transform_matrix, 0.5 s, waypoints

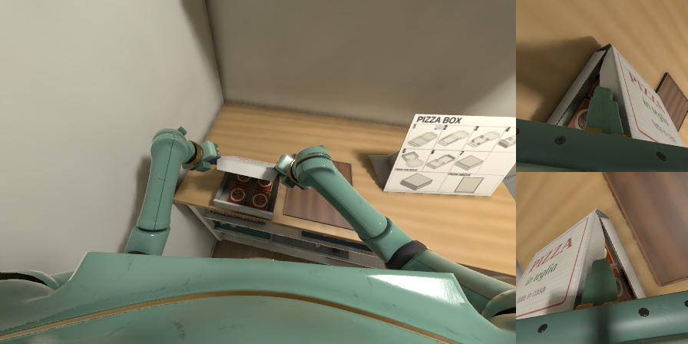R 413 -68 1019, 45 19 -87, -39 -84 -38, 0. L 457 167 1020, 44 -32 -84, 20 -88 43, 0. Base. Camera 97 4 1512, 55 3 -83, 5 -100 0
right matrix: 0.804 -0.390 0.449 0.413 -0.512 -0.838 0.190 -0.068 0.302 -0.383 -0.873 1.019; gripper: 0.000
left matrix: 0.877 0.198 0.438 0.457 0.357 -0.879 -0.317 0.167 0.322 0.434 -0.841 1.020; gripper: 0.000
base: 0.000 0.000 0.000

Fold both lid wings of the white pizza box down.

right matrix: 0.806 -0.388 0.447 0.402 -0.511 -0.837 0.194 -0.065 0.299 -0.385 -0.873 1.013
left matrix: 0.878 0.197 0.435 0.446 0.355 -0.878 -0.320 0.168 0.319 0.436 -0.841 1.013
